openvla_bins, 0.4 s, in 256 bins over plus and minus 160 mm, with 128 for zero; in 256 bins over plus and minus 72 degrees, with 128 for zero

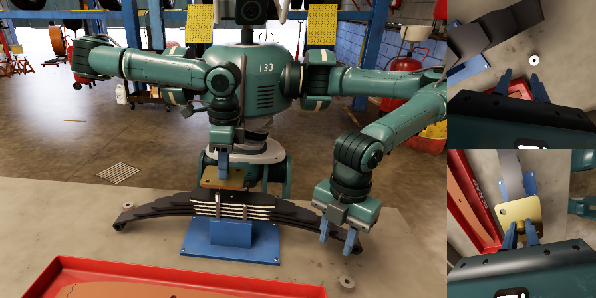R 1 50 650, 0 89 45, 13 -44 89, 18. L 229 189 580, 0 89 45, 70 32 -64, 39. Base. Camera 540, 0 -89 -45

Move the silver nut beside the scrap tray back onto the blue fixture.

140 138 131 128 128 128 18 151 162 131 127 111 120 90 128 128 128
